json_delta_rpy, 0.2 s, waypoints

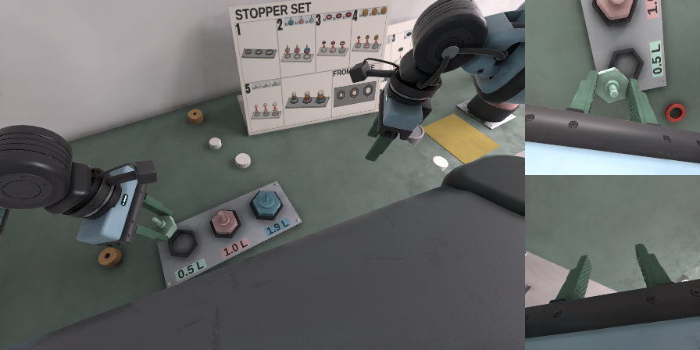R 377 -349 119, 0 0 -100, 78 -63 0, 60. L 370 110 71, -9 -30 -95, -96 29 0, 39. Base. Camera 176 -24 457, 51 -18 -84, -34 -94 0

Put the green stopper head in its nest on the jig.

{"right": {"position": {"x": 0.0, "y": 0.1, "z": 1.0}}, "left": {"position": {"x": -23.7, "y": -13.7, "z": -10.0}, "rotation": {"roll": 0.0, "pitch": 0.0, "yaw": -5.5}, "grip": 0.27}, "base": {"forward": 0.0, "left": -0.1, "turn_left": 0.0}}
